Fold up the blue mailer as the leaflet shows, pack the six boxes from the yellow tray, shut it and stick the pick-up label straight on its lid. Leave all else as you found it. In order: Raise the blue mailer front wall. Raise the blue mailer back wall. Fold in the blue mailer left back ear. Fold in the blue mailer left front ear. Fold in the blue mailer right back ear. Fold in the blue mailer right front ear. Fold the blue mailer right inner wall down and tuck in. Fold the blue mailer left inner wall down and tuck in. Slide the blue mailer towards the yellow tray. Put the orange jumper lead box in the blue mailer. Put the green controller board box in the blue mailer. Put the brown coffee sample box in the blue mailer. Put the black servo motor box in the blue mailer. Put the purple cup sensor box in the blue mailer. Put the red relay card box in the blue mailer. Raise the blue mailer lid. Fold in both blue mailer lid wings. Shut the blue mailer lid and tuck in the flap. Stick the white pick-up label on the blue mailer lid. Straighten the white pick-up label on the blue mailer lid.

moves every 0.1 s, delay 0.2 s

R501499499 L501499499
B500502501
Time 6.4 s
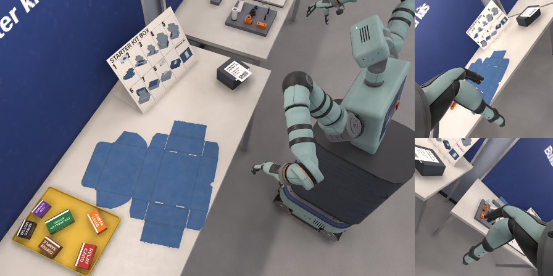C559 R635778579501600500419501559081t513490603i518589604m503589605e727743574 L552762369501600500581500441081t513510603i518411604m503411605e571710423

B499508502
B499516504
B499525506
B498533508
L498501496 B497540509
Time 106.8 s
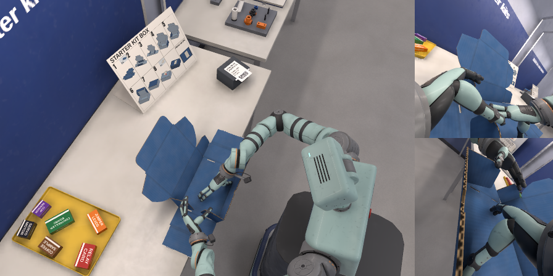C559 R511834387498600501414499449081t514469589i518610590m503611591e578804454 L492810364540513590590510458081t514509604i518411604m505411605e510777252

Lt499495500i500505500m499505500
L500501500i500505500m499505500
Rm500493504 L501501500t500491500i500504500
Rt502504503 L501501501t500480498i500512500m499506500
L501501501t501474496i500516499m499508499
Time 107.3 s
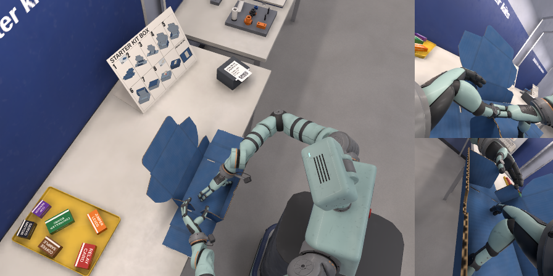C559 R511834387498600501414499449081t514469589i518610590m503611591e578804454 L492811365540513590590510458058t513495605i517425605m504424605e510777252

L500502500t500486498i500511499
L500502500t499511501i500496500m499501500
L500502501t499521502i500488500m499494501
Rm499493504 L501502501i500489501m499492502
Lt498514500i500494500m498492501
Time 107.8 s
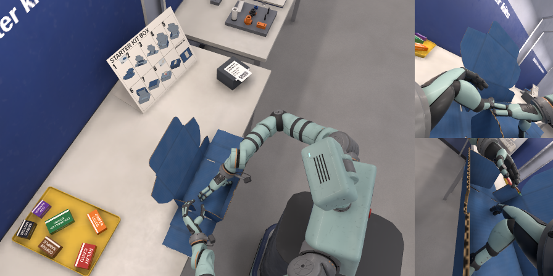C559 R511834387498600501414499449081t515469589i518610590m504611591e578804454 L492812364540513591590510458032t513480604i517436605m504433604e510777252

L500503500t497510500m498493500
Lt496509500
Lt495507499m497495499
Rt502503503 Lm497496500
Lt494504499
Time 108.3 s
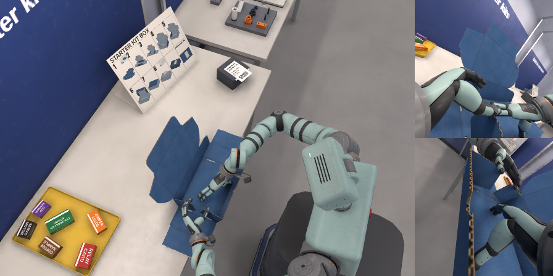C559 R511834387498600501414499449081t514469589i518610590m503611591e578804454 L492812364540513591590511458055t516495605i518428605m505427605e509778253

Rm500492504 Lt493504499m496497500
Lm496498500
L500503501t492503499
L500503502m495499500
Rm500492505 L499504501t492503499
L499505501t492504499
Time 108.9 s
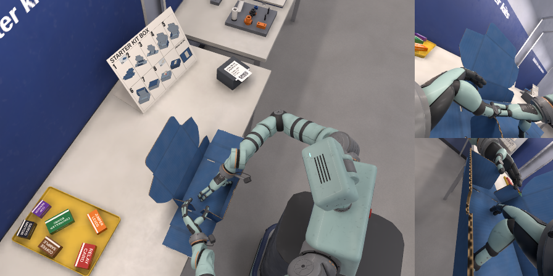C559 R511834387498600501414499449081t514469589i518610590m503611590e578804454 L492812365540513591590511458056t515495604i518427605m505426605e509778253

L500506501m495498499
L500507500t492504499
Lm494497499
L500508500m494496500
hold
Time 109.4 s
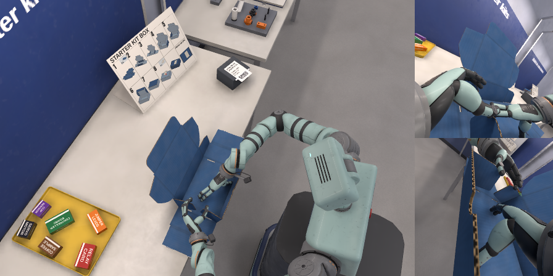C559 R511834387498600501414499449081t514469589i518610590m503611590e578804454 L492812365540513591590511458052t514493604i518427605m505429605e509778253

L499509499t491506499m493494501
L499510499t490507499
hold
L499511500t489509498m492492500
Rm501491506 Lt489510498
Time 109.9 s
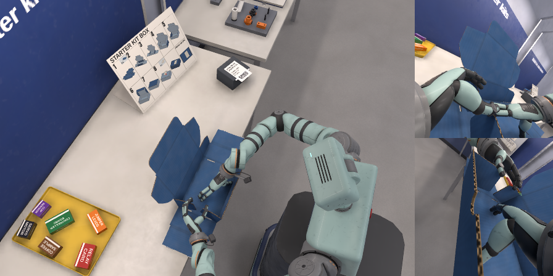C559 R512834387498600501414499449081t514469589i518610590m503611590e578804453 L493812365540513591590512458049t515491605i518427605m505430605e509779253

L498512499t488512497m491491499
Rt502503502m501490505 Lm491490499
Rm501490505 L498513498t487513497
Lt486514497m490489499
L498513499t484514497m490488499
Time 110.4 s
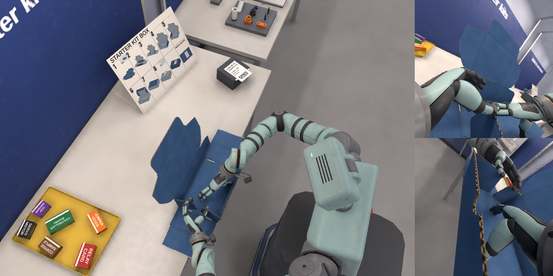C559 R512834387498600501414499449081t514469589i518610590m503612591e578804453 L493813366540513591590512458048t516490605i518427605m505431605e509779254

Lt483514497m489488499
Rm501489505 Lt482514496m489487499
Rt502502502 Lm488487499
L498513498t481513495
L498511498m487488499
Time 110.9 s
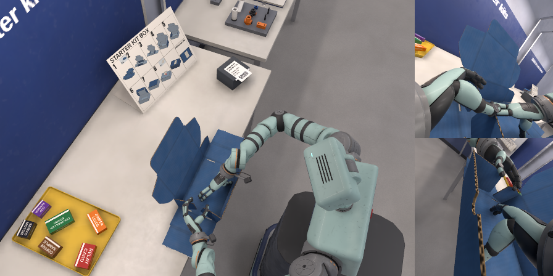C559 R512834387498600501414499449081t514469589i518610590m503612591e578804453 L493813366540513591590512458051t517492605i518427605m505430605e509779254

L498508498t481512494
Rt503502502 L498506498t481510494m487490498
L499505498
Rm501489505 L499506498t483509495m489493498
Lm490495498
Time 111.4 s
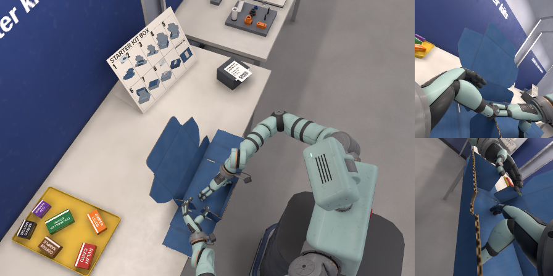C559 R512834387498600501414499449081t514469589i518610590m503611591e578804453 L493811365540513590590512458054t512493603i518427605m503425606e509778253

Rt502502502
L500509500t488509496m491496499
Lt489510496m492496499
Lt490510497m492497500
Lt491510497
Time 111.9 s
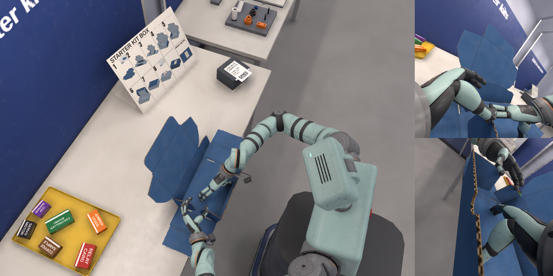C559 R511834387498600501414499449081t514469589i518610590m504611591e578804454 L492811365540513590590512458054t509493602i518427605m501424605e509778253

Lt491511498m493497500
Lt491510497
Lt491510497m494496499
Lt492509497
hold
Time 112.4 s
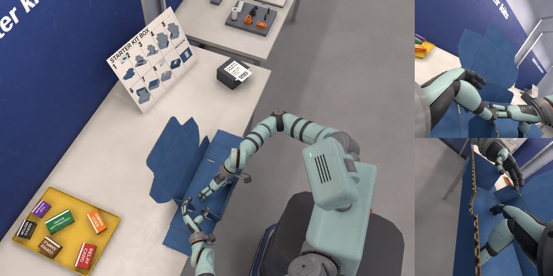C559 R511834387498600501414499449081t514469589i518610590m504611591e578804454 L492811365540513590590511458055t511495602i518427605m501427605e509778253

L500509499t491512497i500495500m494489499
Lt491515497i500494500m494487499
L501510499499500499500t491514497m494486499
Lt490512497m495487499
L500510499500500499500t488510497
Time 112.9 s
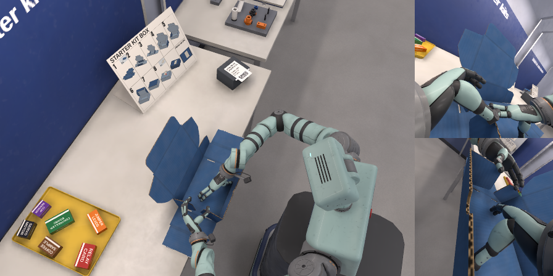C559 R511834387498600501414499449081t514469589i518610590m504611591e578804454 L492811365540513590590511458064t514500602i518423605m502424605e509778253

Rt501502502 Lt486510497m494492499
Lm494494499
Lt493498501i500502500m498499500
Lt495490502i500505501m499503500
Lt496485502i500508501m498506500
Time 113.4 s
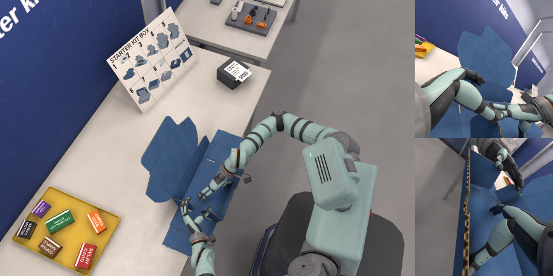C559 R511834387498600501414499449081t514469589i518610590m504611591e578804453 L492811365540513590590512458072t517503603i518422605m504417605e509778253

Lt496488501i500507501m496505500
L500504500500500499500t496496500i500503500m496503500
Lt497498499i500504499m496502500
L499505501499500500500t499487497i500512498m496506499
L500507500499501502500t500472492i500522495m496512498
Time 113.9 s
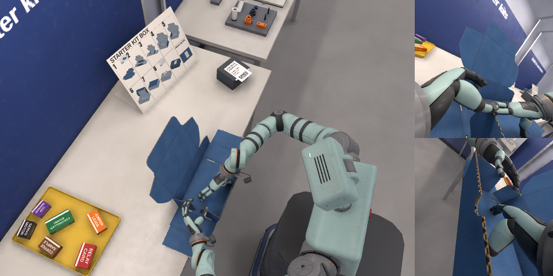C559 R511834387498600501414499449081t514469589i518610590m504610591e578804454 L493813365540514590590513458047t515487605i518430606m508425605e509779253

L500508500500501504500t501468489i499524494m496515498
L499508501500501505500t501474489i499520494m497513498
L499507501500501504500t501484493i499514496m498510499
L499507501499501504500i500513496m498506499
Rm500490506 L499506501499500503500m499503500
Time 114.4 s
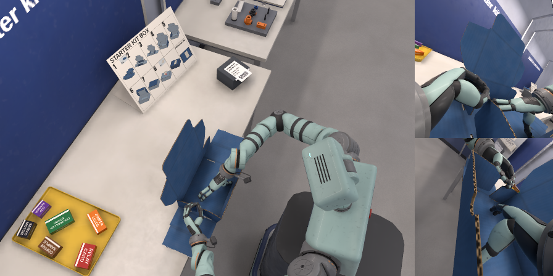C559 R511834387498600501414499449081t514469589i518610590m504610591e578804454 L493815365541517590588521456000t515459597i517452602m505447602e509781253

L499505501500500501500t501492497i500512496m499502501
Rt501503502 L499505501t499517507i500493503m499495505
Rm501490505 Lm498494504
Lm498492504
hold
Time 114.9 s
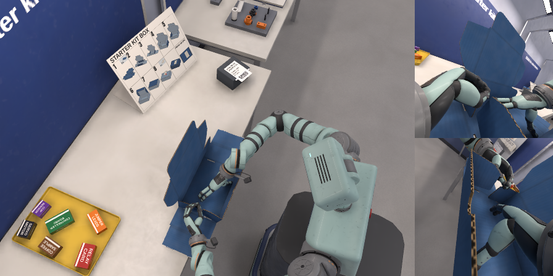C559 R511834387498600501414499449081t514469589i518610590m503611591e578804454 L493816365540518590586526456000t513463601i517451604m505450604e509782254

Lt499505501i500499500m497493503
Rt502502502
Rm501491505 Lm496494502
Lt499503500m496494501
Lm496494501
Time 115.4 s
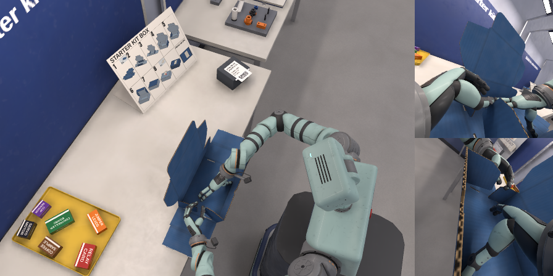C559 R511834387498600501414499449081t514469588i518610590m503611591e578804454 L493816364540518590586526456015t513474605i517447606m505447606e509782254

Lm496494501
Lm496493501
Lt500501500m495493501
hold
R501504501t500504505i500495503m501492505 Lm495493501
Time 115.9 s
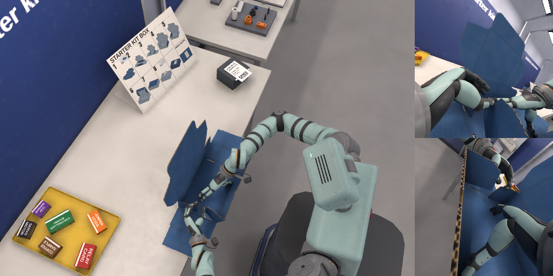C559 R511834387498600501414499449081t514469589i518610590m503611591e578804454 L493816364540518590586526456017t512476604i517447606m504448605e509782254

R501495502t499509508i500490508m500489508 Lm495493501
R502484503500500498500t499512509i500488509m500487509 Lt500499500
R503471508497502499500t499510507i500489508m500488508 L498506501m495494501
R503463512494503499500i500487508m500488507
R503461516491504498500t500503502i500494503m500495503 Lm495496501
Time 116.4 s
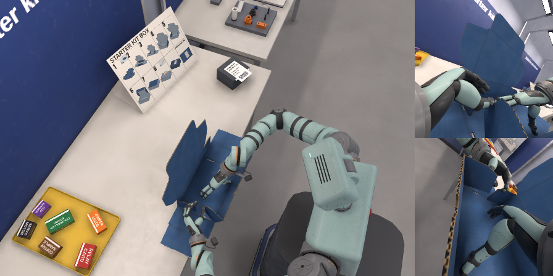C559 R512829388499600500413500450081t513477596i518601597m503600599e577802455 L493816365540518590586526456017t513475604i517447606m504445605e509782254

R503461520489505498500t500504502i500493504m500496503
R503463522489506499500t500506503m500497502
R504468524488507499500t500506503m500499501 Lm496498502
R506480528486507498500t500508502i499490503m500495501
R507492531485507498500t500501500i499500500m500499500e532508514 Lm496499501
